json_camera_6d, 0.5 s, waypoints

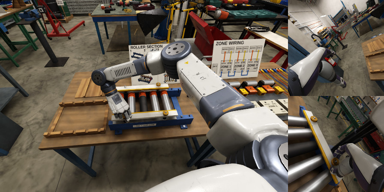R -101 99 632, 0 69 72, 65 55 -53, 39, tips 15 19 124, 24 73 125, 7 73 125, -10 40 66, -21 39 60. L -530 56 187, -19 35 92, 41 88 -25, 96, tips 15 12 123, 21 -106 124, 4 -106 125, -13 -107 122, -28 -104 102. Base. Camera 657, 0 -69 -72
{"right": {"position": [-0.101, 0.099, 0.632], "rotation": [0.763, -0.469, 0.444, 0.646, 0.551, -0.527], "gripper": 0.039, "thumb": [0.015, 0.019, 0.124], "index": [0.024, 0.073, 0.125], "middle": [0.007, 0.073, 0.125], "ring": [-0.010, 0.040, 0.066], "little": [-0.021, 0.039, 0.060]}, "left": {"position": [-0.530, 0.056, 0.187], "rotation": [0.892, -0.328, 0.312, 0.411, 0.876, -0.252], "gripper": 0.096, "thumb": [0.015, 0.012, 0.123], "index": [0.021, -0.106, 0.124], "middle": [0.004, -0.106, 0.125], "ring": [-0.013, -0.107, 0.122], "little": [-0.028, -0.104, 0.102]}, "base": [0.000, 0.000, 0.000]}

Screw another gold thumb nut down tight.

{"right": {"position": [-0.102, 0.097, 0.632], "rotation": [0.763, -0.469, 0.445, 0.647, 0.551, -0.528], "gripper": 0.028, "thumb": [0.015, 0.026, 0.124], "index": [0.024, 0.068, 0.125], "middle": [0.007, 0.068, 0.125], "ring": [-0.010, 0.040, 0.065], "little": [-0.021, 0.039, 0.060]}, "left": {"position": [-0.531, 0.055, 0.187], "rotation": [0.891, -0.326, 0.315, 0.412, 0.872, -0.263], "gripper": 0.096, "thumb": [0.015, 0.012, 0.123], "index": [0.021, -0.106, 0.124], "middle": [0.004, -0.106, 0.125], "ring": [-0.013, -0.107, 0.122], "little": [-0.028, -0.104, 0.102]}, "base": [0.000, 0.000, -0.001]}
